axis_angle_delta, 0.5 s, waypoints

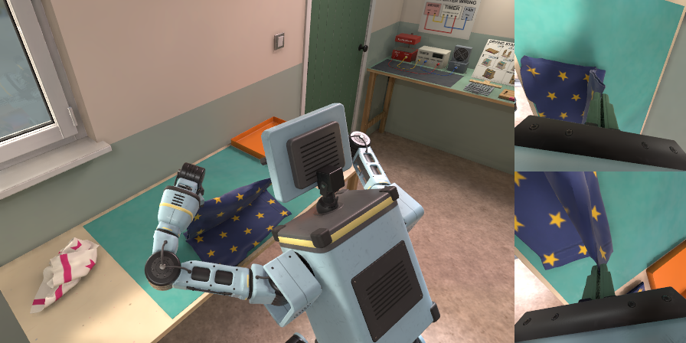R 571 -131 154, 37 -1 -93, 93 -4 37, 3. L 541 301 227, 37 -1 -93, 93 -4 37, 2. Base. Camera -402 683 1091, 65 -48 -58, -61 -80 -2

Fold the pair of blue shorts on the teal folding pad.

right position: -3.2 0.1 -2.5; rotation: -0.20 -0.98 0.01 2.5; gripper: 0.0
left position: -4.6 0.0 -4.3; rotation: -0.12 0.99 -0.03 1.1; gripper: 0.0
